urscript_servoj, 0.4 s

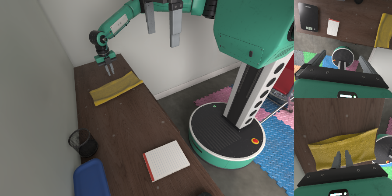R joints 102 43 -113 74 -78 76 -69, 741 -357 897, -1 0 -100, -99 -13 1, 15. L joints 130 25 -104 86 123 -96 59, 614 96 1213, 1 2 -100, 0 -100 -2, 110. Torso joints 588. Camera 782 423 1342, -22 -70 -68, -91 40 -12
servoj([1.7722, 0.7497, -1.9752, 1.2891, -1.3654, 1.3316, -1.2119]) # right
rq_move(221) # right
servoj([2.2719, 0.4324, -1.8124, 1.5066, 2.1464, -1.6771, 1.0324]) # left
rq_move(0) # left
set_torso([0.588])

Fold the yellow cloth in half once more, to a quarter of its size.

servoj([1.7663, 0.7410, -1.9670, 1.2716, -1.3646, 1.3326, -1.2684]) # right
servoj([2.2718, 0.4320, -1.8124, 1.5066, 2.1466, -1.6779, 1.0318]) # left
